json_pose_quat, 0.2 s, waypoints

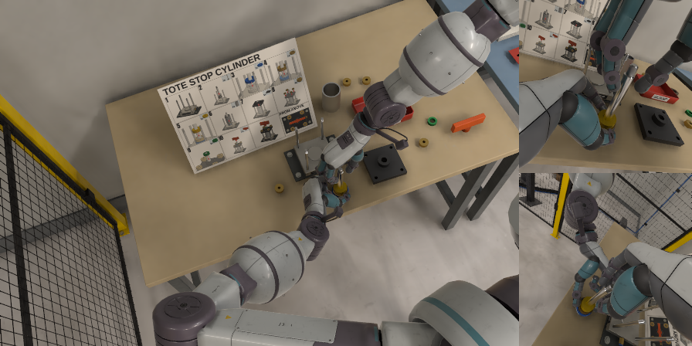R 596 65 139, 0 0 -100, 18 98 0, 27, tips 22 35 153, 34 82 154, 9 82 155. L 597 70 35, 2 -76 -64, -100 -3 0, 22, tips 21 -28 153, 22 -85 155, 9 -56 79. Base. Camera 121 444 1350, 44 -14 -89, -52 -85 -12
{"right": {"position": [0.596, 0.065, 0.139], "rotation": [0.000, -0.093, -0.996, 0.002], "gripper": 0.027, "thumb": [0.022, 0.035, 0.153], "index": [0.034, 0.082, 0.154], "middle": [0.009, 0.082, 0.155]}, "left": {"position": [0.597, 0.070, 0.035], "rotation": [0.296, 0.650, -0.632, 0.301], "gripper": 0.022, "thumb": [0.021, -0.028, 0.153], "index": [0.022, -0.085, 0.155], "middle": [0.009, -0.056, 0.079]}, "base": [0.000, 0.000, 0.000]}

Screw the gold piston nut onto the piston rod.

{"right": {"position": [0.596, 0.064, 0.139], "rotation": [0.001, -0.119, -0.993, 0.002], "thumb": [0.021, 0.034, 0.153], "middle": [0.009, 0.082, 0.154]}, "left": {"position": [0.597, 0.070, 0.036], "gripper": 0.006, "thumb": [0.024, -0.052, 0.147], "index": [0.026, -0.063, 0.149]}}
